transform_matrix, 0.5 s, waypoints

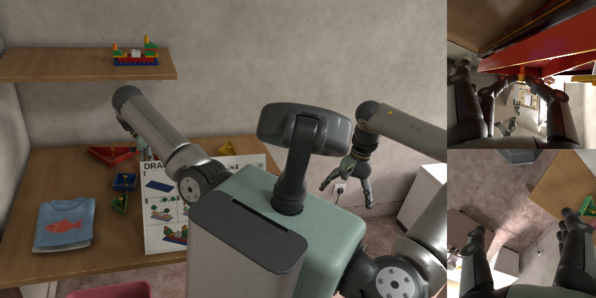R 485 -26 217, 0 0 -100, 0 100 0, 126, tips 0 -75 145, 23 74 147, 0 74 147, -23 74 147. L 320 643 88, 14 -73 -67, 97 25 -7, 10, tips 0 14 145, 23 -88 140, 0 -14 146, -23 -89 140. Base. Camera -481 -192 929, 69 47 -55, 61 -79 8
right matrix: -1.000 0.000 -0.003 0.485 0.000 1.000 -0.002 -0.026 0.003 -0.002 -1.000 0.217; gripper: 0.126; thumb: 0.000 -0.075 0.145; index: 0.023 0.074 0.147; middle: 0.000 0.074 0.147; ring: -0.023 0.074 0.147
left matrix: -0.218 0.966 0.141 0.320 0.640 0.251 -0.727 0.643 -0.737 -0.068 -0.672 0.088; gripper: 0.010; thumb: 0.000 0.014 0.145; index: 0.023 -0.088 0.140; middle: 0.000 -0.014 0.146; ring: -0.023 -0.089 0.140
base: 0.000 0.000 0.000

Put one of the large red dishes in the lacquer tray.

right matrix: -1.000 0.000 -0.001 0.485 0.000 1.000 -0.001 -0.026 0.001 -0.001 -1.000 0.217
left matrix: -0.142 0.971 0.193 0.324 0.595 0.240 -0.767 0.621 -0.791 0.006 -0.612 0.088; gripper: 0.000; thumb: 0.000 0.005 0.141; index: 0.023 -0.080 0.144; middle: 0.000 0.002 0.140; ring: -0.023 -0.081 0.143
